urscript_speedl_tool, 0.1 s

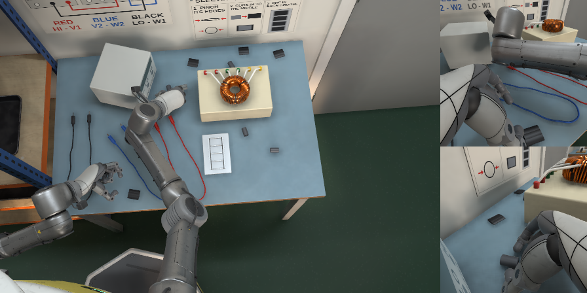R -204 1374 641, -20 79 57, 95 0 33, 17, tips 16 27 122, 18 75 123, 7 47 80, -11 43 72. L -343 1307 287, 54 83 -11, -19 0 -98, 23, tips 15 -23 123, 17 -78 123, 7 -47 80, -11 -43 72. Base. Camera 1382, -2 95 30, 100 2 0

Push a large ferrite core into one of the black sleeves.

speedl(in_tool([-0.008, 0.003, 0.013, 0.00, 0.00, 0.00]), a=5) # right
rq_move(212) # right
set_thumb([0.000, 0.000, 0.000]) # right
set_index([0.000, 0.000, 0.000]) # right
set_middle([0.000, 0.000, 0.000]) # right
set_ring([0.000, 0.000, 0.000]) # right
speedl(in_tool([0.001, 0.003, -0.001, 0.00, 0.00, 0.00]), a=5) # left
rq_move(197) # left
set_thumb([0.000, 0.000, 0.000]) # left
set_index([0.000, 0.000, 0.000]) # left
set_middle([0.000, 0.000, 0.000]) # left
set_ring([0.000, 0.000, 0.000]) # left
set_base([0.000, 0.000, 0.00])
